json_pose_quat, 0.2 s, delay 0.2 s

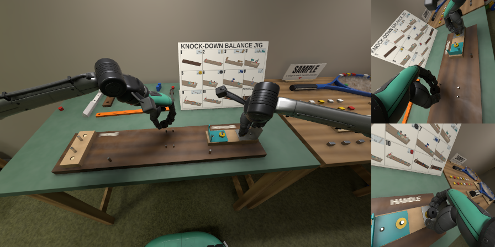R 450 -252 73, 1 0 -100, 74 -67 0, 34, tips 15 22 124, 24 71 125, 7 72 125, -10 41 62, -21 40 55. L 472 34 107, 0 1 -100, -64 77 1, 23, tips 16 -27 125, 24 -64 125, 7 -66 126, -10 -41 61, -21 -40 56. Base. Head -5 38. Camera 145 -8 436, 69 -7 -72, -9 -100 1
{"right": {"position": [0.450, -0.252, 0.073], "rotation": [0.001, 0.914, 0.406, 0.004], "gripper": 0.034, "thumb": [0.015, 0.022, 0.124], "index": [0.024, 0.071, 0.125], "middle": [0.007, 0.072, 0.125], "ring": [-0.010, 0.041, 0.062], "little": [-0.021, 0.040, 0.055]}, "left": {"position": [0.472, 0.034, 0.107], "rotation": [0.001, 0.342, -0.940, -0.003], "gripper": 0.023, "thumb": [0.016, -0.027, 0.125], "index": [0.024, -0.064, 0.125], "middle": [0.007, -0.066, 0.126], "ring": [-0.010, -0.041, 0.061], "little": [-0.021, -0.040, 0.056]}, "base": [0.000, 0.000, 0.000], "head": [-0.088, 0.662]}

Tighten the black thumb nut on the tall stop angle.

{"right": {"rotation": [0.001, 0.772, 0.636, 0.002], "gripper": 0.035, "ring": [-0.010, 0.042, 0.064], "little": [-0.021, 0.040, 0.058]}, "left": {"position": [0.471, 0.034, 0.107], "gripper": 0.008, "thumb": [0.016, -0.031, 0.124], "index": [0.024, -0.063, 0.125], "middle": [0.007, -0.063, 0.125], "ring": [-0.010, -0.042, 0.061]}}
